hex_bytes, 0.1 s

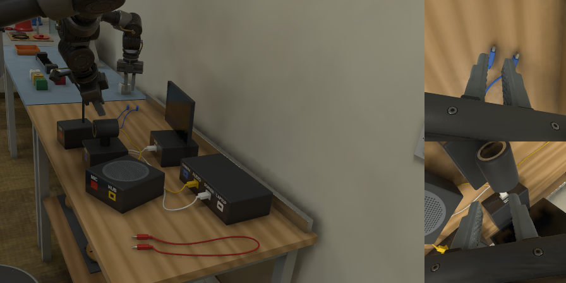R -277 411 1177, 18 83 53, -29 -47 83, 33. L -310 543 1853, 0 100 0, 100 0 8, 18. Base. Camera 635, 4 38 92, 99 -12 0

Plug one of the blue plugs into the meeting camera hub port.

800800800800800800B3980180181B800800800D61800800800
